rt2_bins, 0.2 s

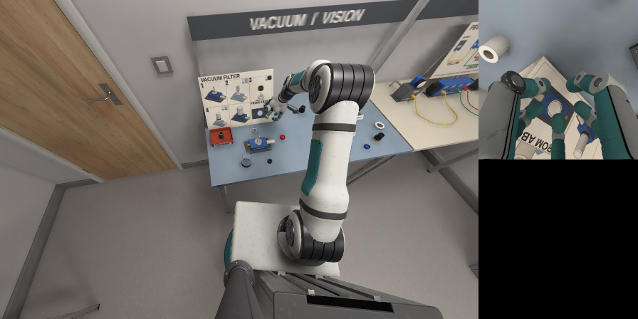R 727 56 99, 24 22 -95, -25 96 16, 43, tips 0 -29 147, 28 -9 147, 18 24 147, -17 24 146, -28 -9 147. Camera 10 192 785, 50 4 -87, 8 -100 0

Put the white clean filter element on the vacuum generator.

0 144 98 128 138 133 119 184 128 128 128 128 128 128 128 128 128 128 128 128 128 128 128
